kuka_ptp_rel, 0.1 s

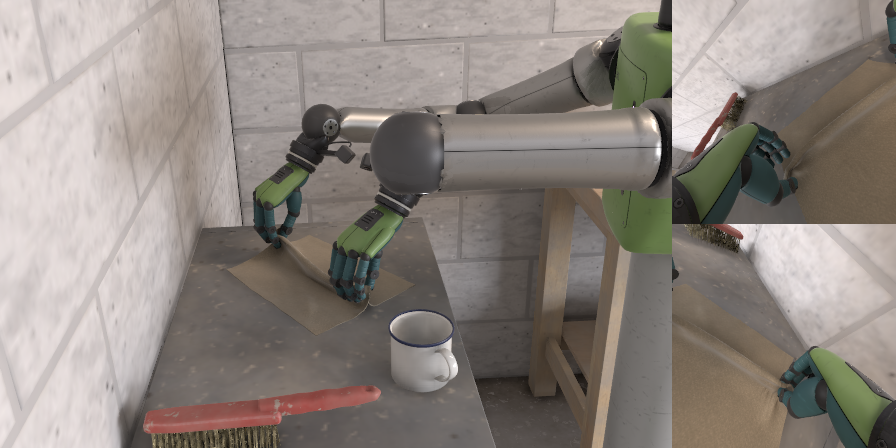R joints 56 29 -52 79 61 -63 -8, 658 -111 38, 2 2 -100, 72 69 3, 0, tips 13 46 121, 18 57 126, 3 54 124, -13 50 122, -28 51 109. L joints 93 14 -112 105 61 -97 138, 497 47 37, 2 2 -100, -73 -68 -3, 29, tips 15 -24 125, 21 -69 125, 4 -68 125, -12 -66 121, -28 -69 109. Camera 350 1045 625, 16 -89 -43, -99 -15 -4

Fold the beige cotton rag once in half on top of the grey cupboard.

L: GRIP(28.3)
